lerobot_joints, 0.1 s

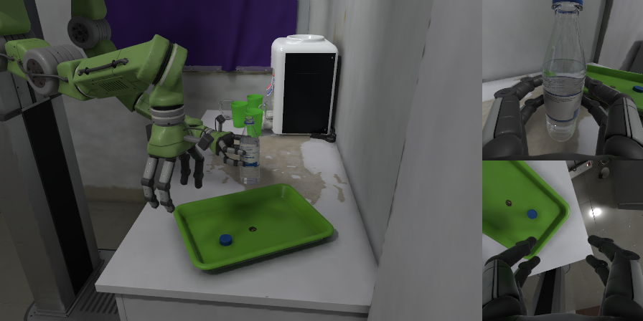R joints 24 -16 82 37 134 130 -141, 474 -374 189, 1 0 -100, -35 -94 -1, 79, tips 18 -48 147, 18 47 147, -18 48 147, -18 -47 147. L joints -8 -14 27 52 136 -36 -34, 582 24 95, 84 -53 -9, -53 -85 0, 52, tips 18 35 146, 18 -33 146, -18 -34 146, -18 34 146. Torso joints 763. Camera 670 -964 551, -10 89 -43, 99 11 -1
{"right_j1.pos": 24.4, "right_j2.pos": -15.9, "right_j3.pos": 82.4, "right_j4.pos": 37.4, "right_j5.pos": 133.7, "right_j6.pos": 129.7, "right_j7.pos": -140.7, "right_grip.pos": 63, "right_thumb_x.pos": 18.3, "right_thumb_y.pos": -47.8, "right_thumb_z.pos": 146.6, "right_index_x.pos": 18.4, "right_index_y.pos": 47.4, "right_index_z.pos": 146.5, "right_middle_x.pos": -18.4, "right_middle_y.pos": 47.6, "right_middle_z.pos": 146.8, "right_ring_x.pos": -18.4, "right_ring_y.pos": -47.4, "right_ring_z.pos": 146.6, "left_j1.pos": -7.8, "left_j2.pos": -14.0, "left_j3.pos": 26.5, "left_j4.pos": 52.4, "left_j5.pos": 135.9, "left_j6.pos": -35.7, "left_j7.pos": -34.0, "left_grip.pos": 42, "left_thumb_x.pos": 18.4, "left_thumb_y.pos": 35.3, "left_thumb_z.pos": 145.9, "left_index_x.pos": 18.4, "left_index_y.pos": -33.2, "left_index_z.pos": 146.2, "left_middle_x.pos": -18.4, "left_middle_y.pos": -34.0, "left_middle_z.pos": 146.2, "left_ring_x.pos": -18.4, "left_ring_y.pos": 34.4, "left_ring_z.pos": 146.1, "t1.pos": 762.9}

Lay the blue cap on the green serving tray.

{"right_j1.pos": 25.8, "right_j2.pos": -16.1, "right_j3.pos": 83.8, "right_j4.pos": 36.6, "right_j5.pos": 132.4, "right_j6.pos": 131.3, "right_j7.pos": -141.7, "right_grip.pos": 63, "right_thumb_x.pos": 18.3, "right_thumb_y.pos": -48.0, "right_thumb_z.pos": 146.6, "right_index_x.pos": 18.4, "right_index_y.pos": 47.8, "right_index_z.pos": 146.5, "right_middle_x.pos": -18.4, "right_middle_y.pos": 47.9, "right_middle_z.pos": 146.8, "right_ring_x.pos": -18.4, "right_ring_y.pos": -47.8, "right_ring_z.pos": 146.6, "left_j1.pos": -7.9, "left_j2.pos": -13.9, "left_j3.pos": 26.4, "left_j4.pos": 52.4, "left_j5.pos": 136.1, "left_j6.pos": -35.7, "left_j7.pos": -34.2, "left_grip.pos": 30, "left_thumb_x.pos": 18.4, "left_thumb_y.pos": 13.5, "left_thumb_z.pos": 140.2, "left_index_x.pos": 18.4, "left_index_y.pos": -2.5, "left_index_z.pos": 136.9, "left_middle_x.pos": -18.4, "left_middle_y.pos": -3.9, "left_middle_z.pos": 138.0, "left_ring_x.pos": -18.4, "left_ring_y.pos": 2.2, "left_ring_z.pos": 136.1, "t1.pos": 762.8}
